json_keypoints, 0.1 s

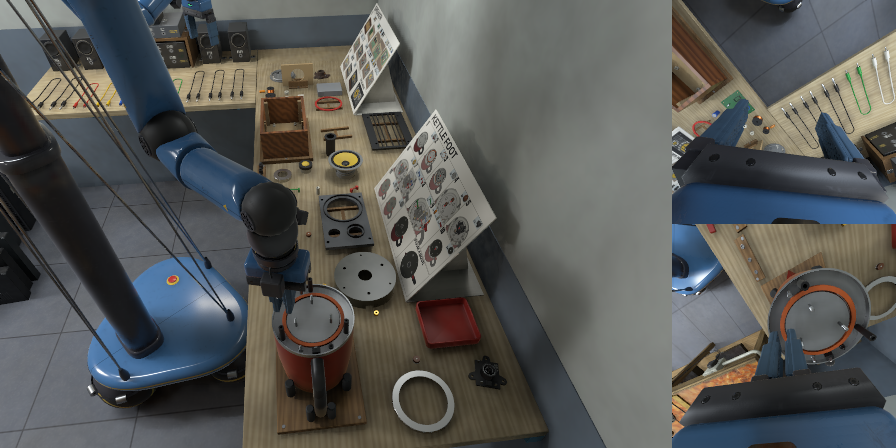R 70 -668 221, 0 0 -100, 60 -80 0, 11. L 520 309 289, 0 0 -100, -16 99 0, 94. Base. Camera -160 -1040 841, 49 51 -70, 72 -69 0
{"right": {"points": [69.8, -667.6, 341.3, 60.4, -655.9, 221.2, 78.9, -680.5, 221.3]}, "left": {"points": [520.3, 309.1, 408.8, 511.1, 365.3, 288.7, 529.3, 252.8, 288.8]}, "base": [0.0, 0.0, 0.000]}

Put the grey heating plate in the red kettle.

{"right": {"points": [69.9, -668.0, 362.0, 60.5, -656.0, 242.0, 79.0, -680.6, 242.0]}, "left": {"points": [520.5, 309.3, 408.6, 511.3, 365.5, 288.6, 529.4, 252.9, 288.6]}}
